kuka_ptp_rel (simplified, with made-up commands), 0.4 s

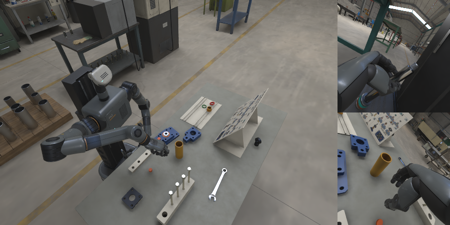R joints 135 87 -124 139 80 -46 61, 501 -129 917, 0 -1 -100, 94 35 0, 46, tips 17 15 124, 26 78 124, 6 78 125, -13 40 66. L joints -1 31 -68 76 121 -59 -65, 34 3 407, -84 -41 -36, -37 91 -18, 19, tips 16 -28 123, 25 -63 125, 6 -64 125, -14 -42 56. Torso joints 458. Base. Camera 863 -628 1839, -35 62 -70, 90 44 -6

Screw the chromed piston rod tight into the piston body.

L: PTP_REL {A1 4.66, A2 -5.63, A3 2.00, A4 -11.01, A5 4.42, A6 -9.62, A7 8.13}
L: GRIP(4.5)
L: SET_thumb({thumb_x 1.2, thumb_y -0.7, thumb_z -0.6})
